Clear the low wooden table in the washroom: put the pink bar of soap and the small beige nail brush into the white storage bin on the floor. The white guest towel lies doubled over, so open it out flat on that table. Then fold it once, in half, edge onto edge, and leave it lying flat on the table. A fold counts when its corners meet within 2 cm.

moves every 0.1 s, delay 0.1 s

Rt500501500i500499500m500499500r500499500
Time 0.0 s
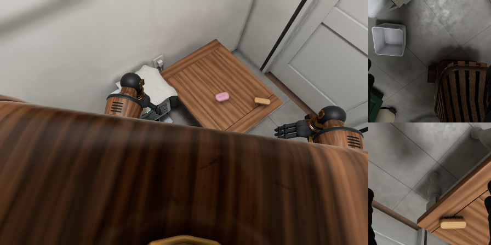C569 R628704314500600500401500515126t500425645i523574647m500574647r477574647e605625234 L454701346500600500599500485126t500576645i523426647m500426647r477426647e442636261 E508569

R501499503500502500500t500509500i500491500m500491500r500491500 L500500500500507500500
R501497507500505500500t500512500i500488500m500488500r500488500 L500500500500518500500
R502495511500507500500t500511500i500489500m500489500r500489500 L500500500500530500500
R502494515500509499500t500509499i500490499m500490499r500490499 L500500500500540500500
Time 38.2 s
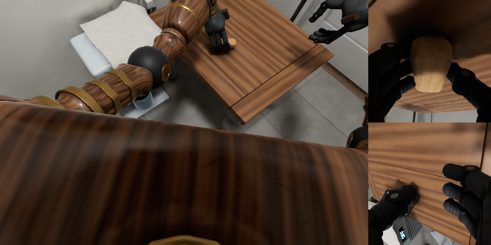C569 R609611379466582546549557434029t500476645i523523646m500522646r477523646e613606279 L541646397545589495508502600031t500525644i523479646m500477647r477477647e481590321 E508569

Lt500487496m500509498
Lr500509498
hold
hold
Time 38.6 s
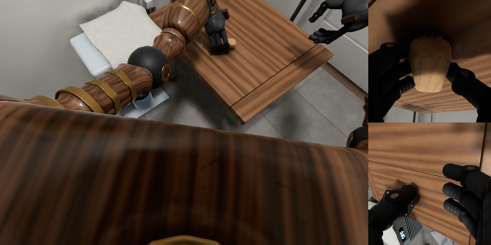C569 R609611379466582546549557434029t500476645i523523646m500522646r477523646e613606279 L541646397545589495508502600031t500525644i523478646m500476646r477477646e481590322 E508569

hold
R499499501
L497500502
hold
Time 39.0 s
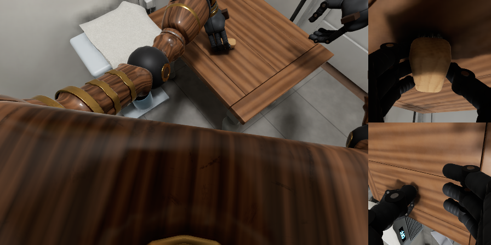C569 R609611379466582546549558434029t500476645i523523646m500522646r477523646e613605279 L541646397546589495508502600031t500525644i523478646m500476646r477477647e481590322 E508569

hold
L500500500
R501500499
L500499500
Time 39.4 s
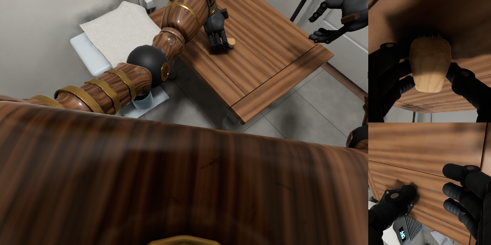C569 R609611379466582546549557434029t500476645i523523646m500522646r477523646e613605279 L541647398546589495508502600031t500525644i523478646m500476646r477477647e481590322 E508569

R500497499 L500497500
R500492499e500493500 L500492500e500493500
R500486500e499486500 L501486500e500485500
R500481500e499481501 L501480500e500481500
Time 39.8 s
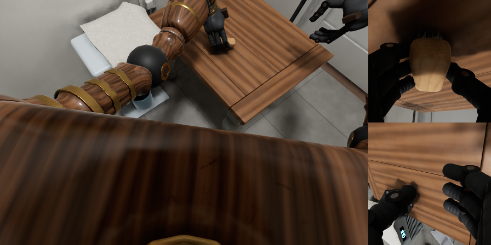C569 R609610378466582546549557434029t500476645i523523646m500522646r477523646e613606278 L541646398545589495508502600031t500525644i523478646m500476647r477477647e481591322 E508569

R499477500e500479502 L500477499e500482499
R500476500e500478502 L499475499e500481499
R500477499e500478501 L500476500e500479500
R500479499e500479500 L500479500e500479500
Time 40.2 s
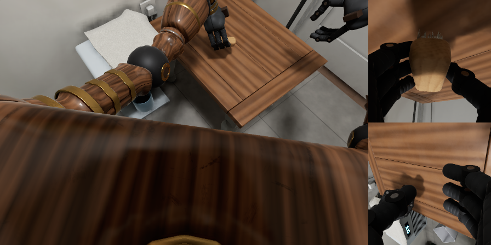C569 R609609379466582546549557434029t500476645i523523646m500522646r477523646e613605279 L541645398545589495508501600031t500525644i523478646m500476647r477477647e481590322 E508569

R500479500e500480500 L500480499e500480500
R500479500e500479501 L500479499e500480500
R500479499e500479501 L500478500e500480500
R499480499e500480500 L500479500e500480500
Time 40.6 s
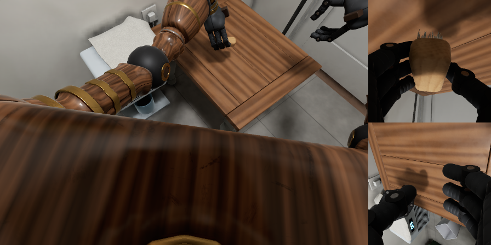C569 R609609378466582546549557434029t500476645i523523646m500522646r477523646e613606279 L541645398545589495508502600031t500525644i523478646m500476647r477477647e481591322 E508569

R500480500e500480500 L500480500e500480500
R501481500e500480500 L500481500e500479500
R501480499e500480500 L501480500e500479501
R500480499e500480500 L500479500e500480500
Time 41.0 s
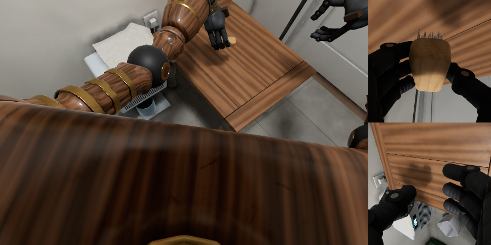C569 R609609378466582546548557434029t500476645i523523646m500522646r477523646e613606279 L541645398545589495508502600031t500525644i523478646m500476647r477477647e481591322 E508569

R500480500e500480500 L500480500e500480500
R500480500e500480500 L500480500e500480500
R499480499e499481500 L499480499e500481500
R499480500e499480501 L499479499e499482499
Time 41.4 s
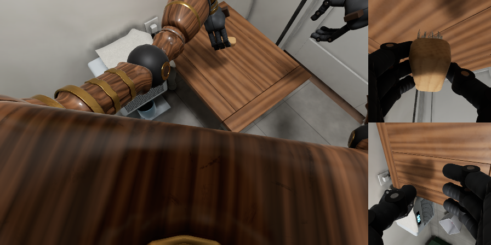C569 R609609378466582546548557434029t500476645i523523646m500522646r477523646e613605279 L541645398545589495508502600031t500525644i523478646m500476647r477477647e481589322 E508569

R499480500e499480501 L499480500e499481500
R499483500e499481499 L500483500e499480500
R500488499e499484498 L500488500e499482500
R500494499e499492499 L500494499e499490500
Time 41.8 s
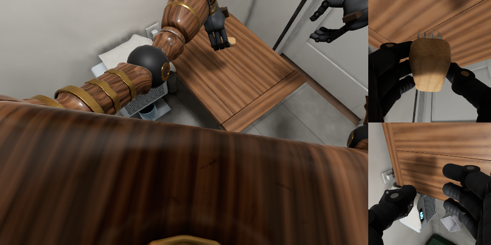C569 R609610378466582546549557434029t500476645i523523646m500522646r477523646e613606279 L541646398545589495508502600031t500525644i523478646m500476647r477477647e481591322 E508569

R500498500
hold
hold
hold
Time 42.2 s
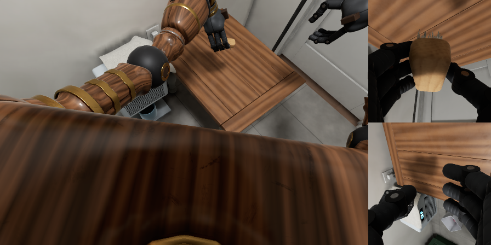C569 R609611378466582546549557434029t500476645i523523646m500522646r477523646e613606278 L541647398545589495508502600031t500525644i523478646m500476647r477477647e481590322 E508569

L491506495497497500500
L482514489494493501500
L473522483493490502500
L468525479492488502500
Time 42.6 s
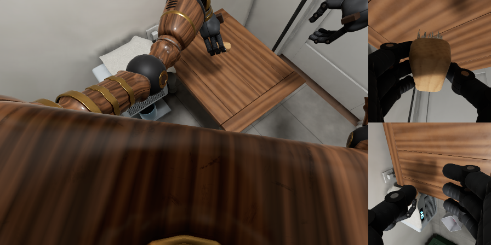C569 R609611378466582546549557434029t500476645i523523646m500522646r477523646e613606279 L537650395545589493503506600031t500525644i523478646m500476647r477477647e479595320 E508569

L464528476492488502500m500510497r500510497
L462529476493488503500t500485495i500506498m500511496r500511496
L462529475495489503500t500483494i500507498m500512496r500512496
L462528475496490502500t500484495r500511497
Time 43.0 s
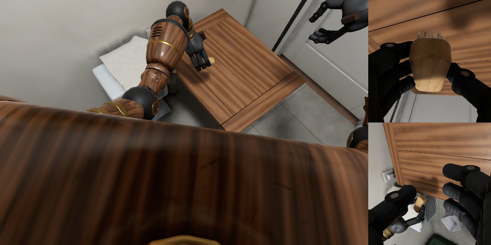C569 R609611378466582546549557434029t500476645i523523646m500522646r477523646e613606279 L519664384543590492482518597031t500525644i523478646m500477646r477477646e472611308 E508569

L463528474497490502500t500488496i500504499m500509497r500508497
L463528473497490503500
L463527473498491503500
R500499499 L463526472499491503500t500487496m500509498r500508498
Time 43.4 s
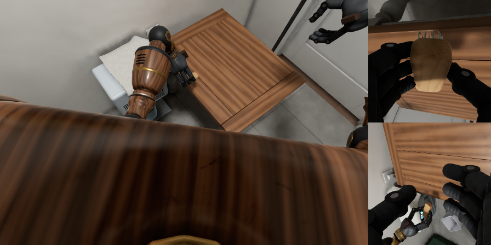C569 R609611378466582546549557434029t500476645i523523646m500522646r477523646e613605278 L503676373541591494467521592031t500525644i523479646m500477646r477477646e463624294 E508569

L462527472499491504500
L462527473499492504500
L463527473500492503500
L463528472500492503500
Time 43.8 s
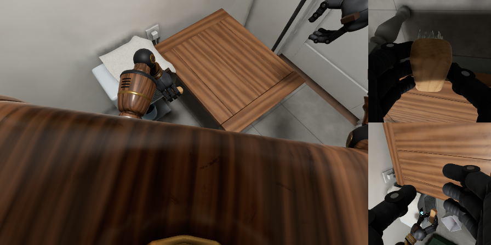C569 R609611379466582546549557434029t500476645i523523646m500522646r477523646e613606279 L486688361536593499454519586031t500525644i523479646m500477646r477477646e453632279 E508569

L463529473500493504500
L464529474500493504500
L464530475499492504500
L464531477499492504500
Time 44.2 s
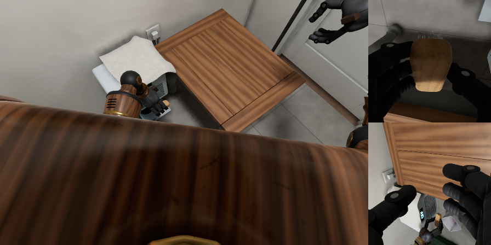C569 R609611379466582546549557434029t500476645i523523646m500522646r477523646e613605279 L472700350532595502444517581031t500525644i523479646m500477646r477477646e441636265 E508569

L464532478499491504500
L463532479498491504500
L462532481498490504500
L462532481498490504500
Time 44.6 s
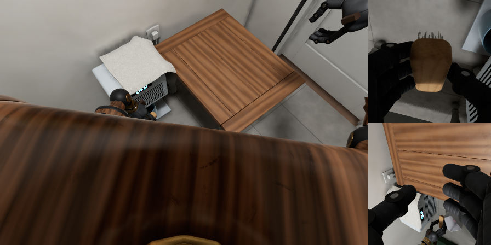C569 R609611378466582546549557434029t500476645i523523646m500522646r477523646e613606279 L453716340525597504432515571031t500525644i523479646m500477646r477477646e431636256 E508569

L461532482498490504500t500486495r500509497
L460531482498489504500t500484495i500505499m500511497r500510497
L459529483497489504500t500482494i500506499m500512497r500511497
L459528482497488504500t500481493i500507498r500512496
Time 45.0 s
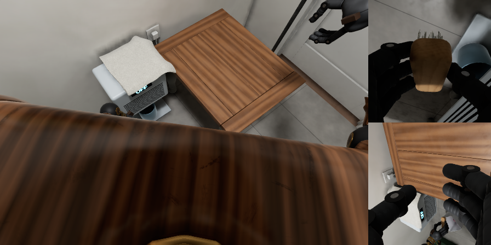C569 R609611378466582546549557434029t500476645i523523646m500522646r477523646e613606278 L436730332519598504420513559031t500525644i523479646m500477646r477477646e422634253 E508569

L458526482497488505500t500480493i500508498m500513496r500513496
L457525482497488505500
L457523482497487505500
L456521480497486506500
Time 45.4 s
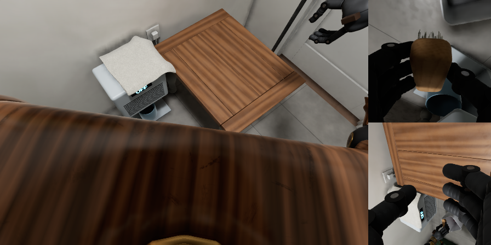C569 R609611378466582546549557434029t500476645i523523646m500522646r477523646e613606278 L419741325513599502411511544030t500525644i523479646m500477646r477478646e416632255 E508569

L458518480498487506500
L462516482498488505500
R500499500 L469512486498490504500
R501500501 L478509491498493503500
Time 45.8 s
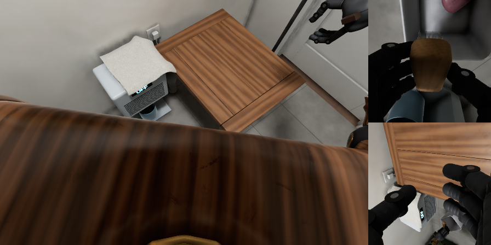C569 R609611378466582547549557434029t500476645i523523646m500522646r477523646e613606279 L399750316504600499403504524030t500525644i523479646m500477646r477478646e412630258 E508569

R501500500 L489505496499497502500t500483494i500506498m500512497r500511497
Lt500485496i500504499m500510498r500509498
Lt500486496
hold
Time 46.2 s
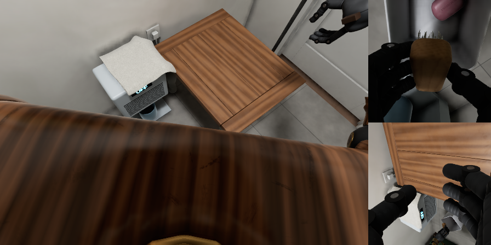C569 R609611378466582547548557434029t500476645i523523646m500522646r477523646e613605279 L395752314502600498402502519031t500525644i523479646m500477646r477478646e411630260 E508569

L500499498
hold
R499501500 L499501499
R500505500e499505501 L500505501e500505500
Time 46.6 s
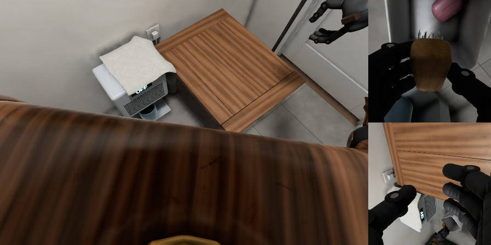C569 R609611378466582546549557434029t500476645i523523646m500522646r477523646e613605278 L395752314502600498402502519031t500525645i523479646m500477646r477478647e410630259 E508569

R500510500e500511501 L500510501e500512499
R500515500e500517501 L500516500e499517498
R500520500e500520500 L500520500e500520500
R500525499e499522499 L500525500e502521504
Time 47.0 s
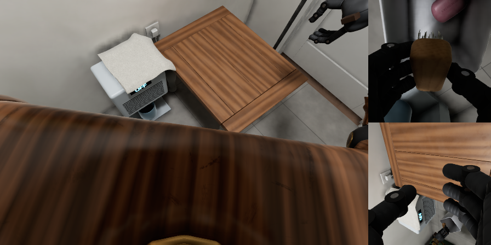C569 R609611379466582546549557434029t500476645i523523646m500522646r477523646e613604279 L395752314502600498402502519031t500525645i523479646m500477646r477478647e411629260 E508569

R500526500e499523499 L500525500e503521506
R500522500e499521500 L500522500e501521502
R500520499e500520500 L500520500e500521499
R500519499e500520500 L500520500e500521499
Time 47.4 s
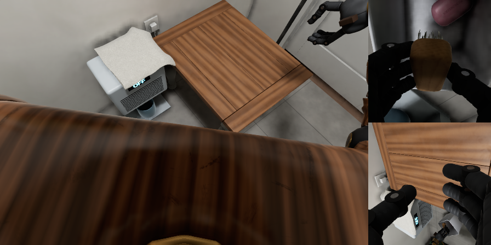C569 R609612379466582546549557434029t500476645i523523646m500522646r477523646e612605278 L395753314502600498402502519031t500525645i523479646m500477646r477478647e411629262 E508569

R500520500e500520500 L500520500e500521500
R500521500e500520500 L500521500e500520500
R500521500e500521500 L500521500e500521500
R500521499e500521500 L500520500e500521499
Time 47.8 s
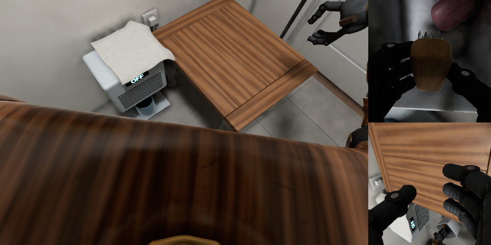C569 R609613379466582546549557434029t500476645i523523646m500522646r477523646e613605278 L395754314502600498402502519031t500525645i523479646m500477646r477478647e412629262 E508569

R500520500e500520500 L500520500e500521499
R500519500e500520501 L500520500e500520499
R500520500e500520501 L500520500e500521499
R500520499e500521500 L500520500e500521499
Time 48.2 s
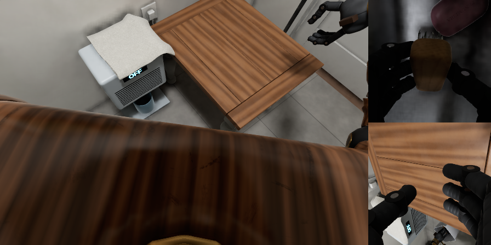C569 R609612379466582546549557434029t500476645i523523646m500522646r477523646e613605278 L395754314502600498402502519031t500525645i523479646m500477646r477478647e412629262 E508569

R500520499e500521500 L500520500e500521499
R500520500e500520501 L500519500e500521498
R500519500e500520501 L500518500e499520497
R500515500e500518502 L500515500e497520493
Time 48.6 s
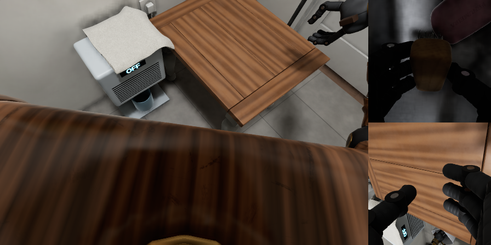C569 R609612378466582546549557434029t500476645i523523646m500522646r477523646e613606278 L395753314502600498402502519031t500525645i523479646m500477646r477478647e411630262 E508569

R500509500e501513502 L500510500e497515493
R500503500
hold
hold
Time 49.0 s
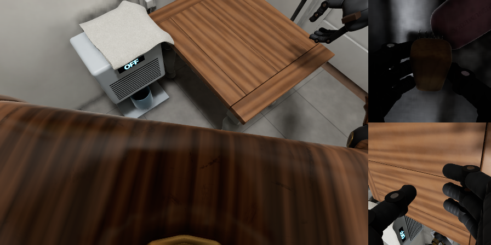C569 R609610379466582546549557434029t500476645i523523646m500522646r477523646e613605279 L395752314502600498402502519031t500525645i523479646m500477646r477478647e410630259 E508569

hold
hold
Lt500489497i500503499m500508498r500507498
Lt500496499i500501500m500503499r500503499
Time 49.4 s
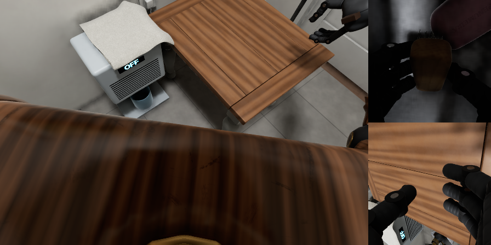C569 R609611379466582546549557434029t500476645i523523646m500522646r477523646e613605279 L395752314502600498402502519031t500525645i523479646m500477646r477478647e410630259 E508569

Lt500501500i500499500m500499500r500499500
Lt500502500i500498500m500498500r500498500
Lt500503500i500497500m500497500r500497500
L500500500t500504500i500495500m500496500r500496500
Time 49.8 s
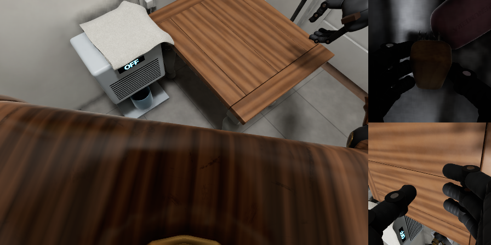C569 R609611379466582546549557434029t500476645i523523646m500522646r477523646e613605279 L395752314502600498402502519035t500527645i523478646m500475647r477476647e410630260 E508569

Lt500508500i500490500m500492500r500491500
Lt500506500
hold
Lm500498500
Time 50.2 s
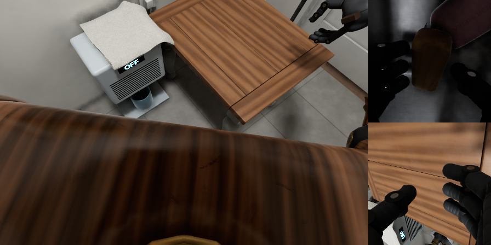C569 R609611379466582546549557434029t500476645i523523646m500522646r477523646e613605279 L395752314502600498402502519046t500533645i523470647m500469647r477469647e410630260 E508569

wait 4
L501500499
hold
L501500499
hold
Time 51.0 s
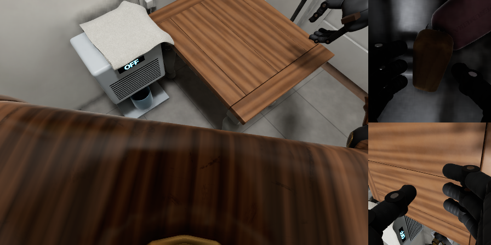C569 R609611379466582546549557434029t500476645i523523646m500522646r477523646e613605279 L395752314502600498402502519050t500534645i523467647m500467647r477467647e411630259 E508569

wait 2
R500498499 L500497500
R500492499e500493500 L500492500e500493499
R500486500e500485500 L499486500e501486501
R500481500e499480501 L500481500e501481501
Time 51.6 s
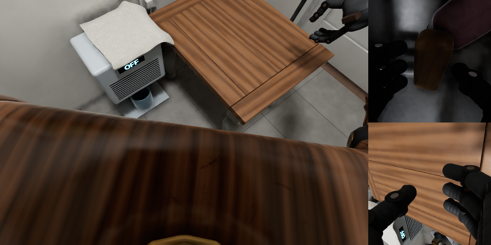C569 R609610378466582546549557434029t500476645i523523646m500522646r477523646e613605279 L395751313502600498402502519050t500534645i523467647m500467647r477467647e410630258 E508569

R500477500e500479502 L500477500e499479497
R500473500e501477503 L500474500e497479494
R500476500e500478502 L500476500e498479496
R500480499e500480500 L500479500e500480499
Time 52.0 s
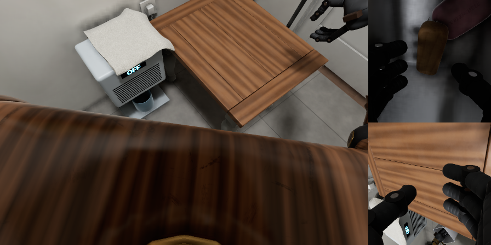C569 R609609379466582546549557434029t500476645i523523646m500522646r477523646e613604279 L395750314502600498402502519050t500534645i523467647m500467647r477467647e410629257 E508569

R500482499e500481499 L500482500e501480502
R500480499e500480500 L500481500e501480501
R500479500e500480501 L500479500e500480500
R499480501e499480502 L499479500e499480499
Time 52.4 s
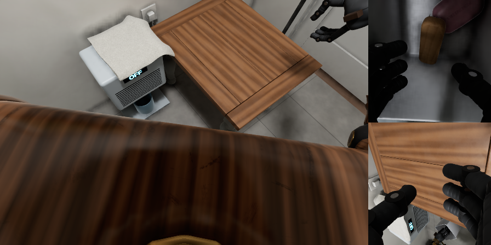C569 R609609379466582547549557434029t500476645i523523646m500522646r477523646e613605279 L395750314502600498402502519050t500534645i523467647m500467647r477467647e410630257 E508569

R499481501e498481501 L499481499e500480500
R499481500e499481501 L500481499e501480501
R500480500e500480500 L501480500e501480500
R500479499e500480500 L500479501e500480500
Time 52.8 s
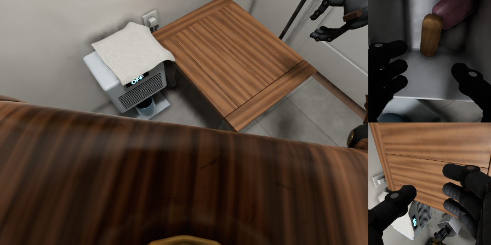C569 R609609379466582546549557434029t500476645i523523646m500522646r477523646e613605280 L395750313502600498402502519050t500534645i523467647m500467647r477467647e409630257 E508569

R501480499e500480500 L500480500e500480500
R501480499e501480499 L500480500e501480500
R501481499e500480499 L501481500e501480502
R500485499e499481498 L500485500e503480506
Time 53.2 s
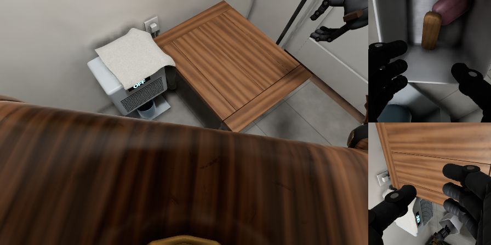C569 R609609379466582546549557434029t500476645i523523646m500522646r477523646e613605279 L395750313502600498402502519050t500534645i523467647m500467647r477467647e409630257 E508569

R500491500e499487498 L500491500e504485507
R500496500 L500496500
hold
hold
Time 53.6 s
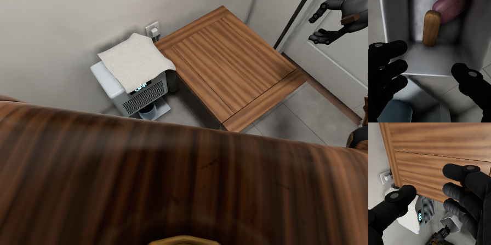C569 R609611378466582546549557434029t500476645i523523646m500522646r477523646e613606278 L395752314502600498402502519050t500534645i523467647m500467647r477467647e411630260 E508569

hold
hold
L495490506499503503500t500505500i500495500m500495500r500495500
L490479513498507505500t500514500i500487500m500487500r500487500
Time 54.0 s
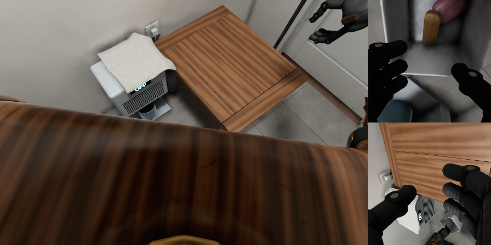C569 R609611378466582546549557434029t500476645i523523646m500522646r477523646e613606278 L395752314502600498402502519050t500534645i523467647m500467647r477467647e410630259 E508569

L486470520497510507500t500519500i500481500m500482500r500482500
L484464523496512509500i500485500m500485500
L483460525496512510500
L484458525496512510500
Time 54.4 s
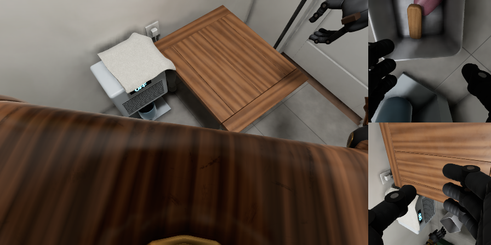C569 R609611378466582546549557434029t500476645i523523646m500522646r477523646e613605279 L390742320493600495405495531075t500547645i523454647m500454647r477454647e407628258 E508569

L488456525497510511500
L490454525498507511500
L493453524499506511500
L496453524500505511500
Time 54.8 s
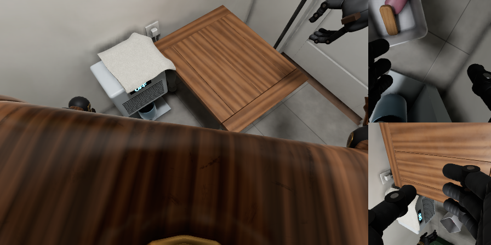C569 R609611378466582546549557434029t500476645i523523646m500522646r477523646e613605279 L383720332474596493414480547087t500553645i523448647m500448647r477449647e403627259 E508569

L499453523501503511500
L503452522503502510500
L507452522504500509500
L510453521505498508500
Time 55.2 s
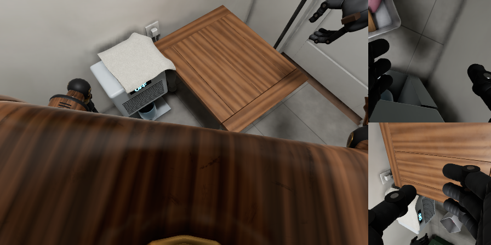C569 R609611378466582546549557434029t500476645i523523646m500522646r477523646e613605278 L382699342459591497421466552087t500553645i523448647m500448647r477449647e402626261 E508569

L514454521506497506500
L517455521507496505500
L520456522509495504500
L524459522510493502500
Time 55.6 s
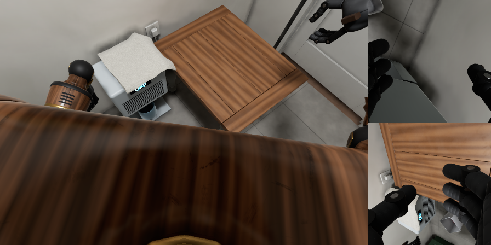C569 R609611378466582546549557434029t500476645i523523646m500522646r477523646e613605279 L388678352450587503423454545087t500553645i523448647m500448647r477449647e404626265 E508569

L527462524511491499500
L530465526512491497500
L531469528512490495500
R500500500 L533473531511489494500
